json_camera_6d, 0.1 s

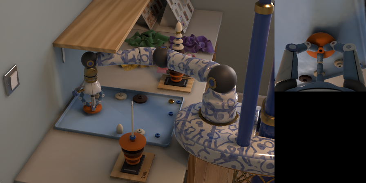R -209 73 2059, 0 84 54, -20 -53 82, 16, tips 0 -15 131, 15 8 132, -14 8 132. Base. Camera 1184, -1 -84 -54
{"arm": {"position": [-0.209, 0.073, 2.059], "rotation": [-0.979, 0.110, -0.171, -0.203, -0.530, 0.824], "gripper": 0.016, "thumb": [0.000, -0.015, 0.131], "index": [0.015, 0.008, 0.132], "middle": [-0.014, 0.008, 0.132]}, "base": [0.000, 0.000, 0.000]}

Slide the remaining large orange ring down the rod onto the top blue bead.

{"arm": {"position": [-0.183, 0.078, 2.050], "rotation": [-0.979, 0.114, -0.168, -0.203, -0.523, 0.828], "gripper": 0.001, "thumb": [0.000, -0.011, 0.129], "index": [0.006, 0.004, 0.126], "middle": [-0.005, 0.004, 0.127]}, "base": [0.000, 0.000, 0.000]}
